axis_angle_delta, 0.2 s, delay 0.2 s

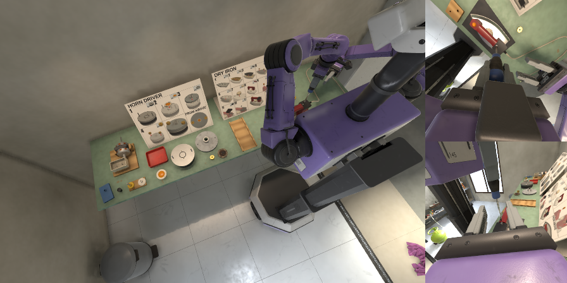R 371 -240 241, -39 92 -6, 92 39 0, 43. L 336 -155 298, 1 1 -100, 54 -84 -1, 29. Base. Camera -103 511 1108, 42 -11 -90, -42 -90 -9

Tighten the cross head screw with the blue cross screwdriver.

right position: 0.0 0.0 0.0; rotation: 0.34 -0.90 0.27 0.1
left position: 0.0 0.0 -0.1; rotation: -0.02 -0.23 0.97 0.7; gripper: 0.0
base: 0.0 0.0 0.0
